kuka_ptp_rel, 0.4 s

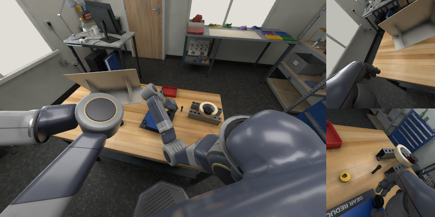R joints -13 33 14 82 -49 -116 85, 477 -298 867, 0 0 -100, -25 -97 0, 33, tips 15 22 124, 24 71 125, 7 70 125, -10 40 66, -22 39 59. L joints -38 96 64 110 -69 -99 -66, 468 275 1120, 0 0 -100, -100 -1 0, 96, tips 15 12 123, 21 -106 124, 4 -106 125, -13 -107 122, -28 -104 102. Torso joints 581. Base. Head -30 50. Camera 101 -38 1438, 56 -32 -76, -50 -87 0

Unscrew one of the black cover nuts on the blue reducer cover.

R: PTP_REL {A1 0.04, A2 0.06, A3 0.08, A4 -0.08, A5 0.19, A6 -0.17, A7 0.35}
R: GRIP(25.6)
R: SET_thumb({thumb_x -0.1, thumb_y 4.9, thumb_z 0.0})
R: SET_index({index_x -1.0, index_y -5.0, index_z 0.0})
R: SET_middle({middle_x 0.0, middle_y -4.0, middle_z 0.0})
